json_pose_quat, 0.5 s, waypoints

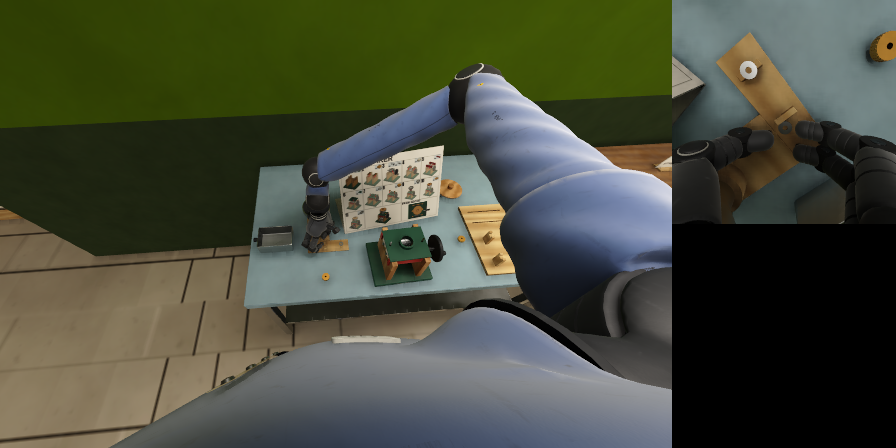R 616 -53 4, -3 3 -100, -67 74 5, 22, tips 0 -23 159, 15 22 160, -15 22 160. Base. Camera 127 -19 889, 53 -11 -84, -20 -98 0
{"arm": {"position": [0.616, -0.053, 0.004], "rotation": [0.010, 0.360, -0.932, -0.021], "gripper": 0.022, "thumb": [0.000, -0.023, 0.159], "index": [0.015, 0.022, 0.160], "middle": [-0.015, 0.022, 0.160]}, "base": [0.000, 0.000, 0.000]}

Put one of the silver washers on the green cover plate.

{"arm": {"position": [0.615, -0.052, -0.007], "rotation": [0.007, 0.361, -0.933, -0.012], "middle": [-0.015, 0.021, 0.161]}}
